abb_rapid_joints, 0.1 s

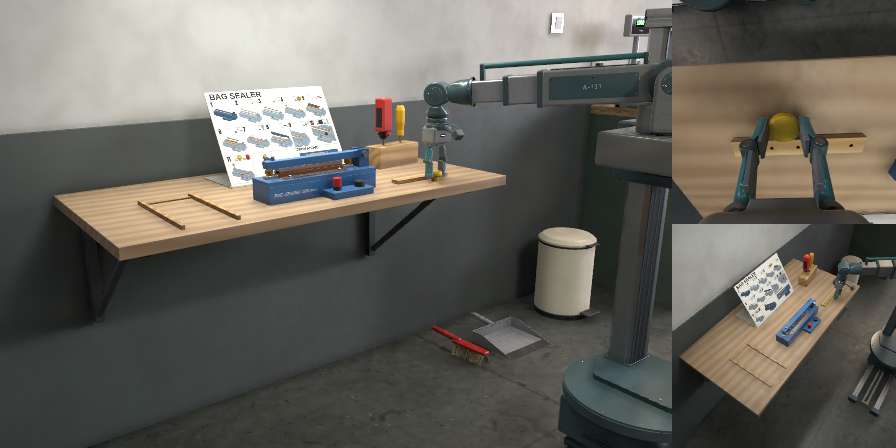R joints 59 86 71 71 0 -86 31, 359 -515 850, 0 0 -100, 100 -1 0, 37. Torso joints 630. Base. Camera 1687 866 1227, -55 -79 -27, -82 58 -1
MoveAbsJ [59.0,86.0,70.6,70.5,0.1,-85.8,31.3], vmax, fine, tool0;
g_MoveTo 37.5;
Set_torso [630.0];
Set_base [0.0,0.0,0.0];

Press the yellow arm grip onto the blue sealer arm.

MoveAbsJ [58.7,87.9,71.0,71.0,0.1,-87.7,31.6], vmax, fine, tool0;
g_MoveTo 27.7;
Set_base [0.1,0.0,0.0];
